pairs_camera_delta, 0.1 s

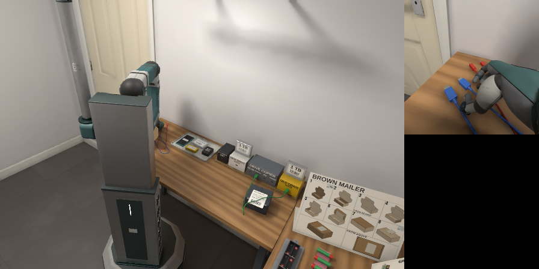R -352 -31 1875, -46 50 73, 64 -38 67, 21, tips 17 22 107, 17 72 108, 6 43 74. Base. Camera 1005, 6 -84 -54

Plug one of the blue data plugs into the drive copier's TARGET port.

position x=-5 y=+1 z=+2 rotation rx=-0.3 ry=-0.2 rz=-0.6 grip=+5 thumb thumb_x=-1 thumb_y=-3 thumb_z=+0 index index_x=+0 index_y=+3 index_z=+0 middle middle_x=+0 middle_y=+0 middle_z=+0 | base forward=+0 left=+0 turn_left=+0.0
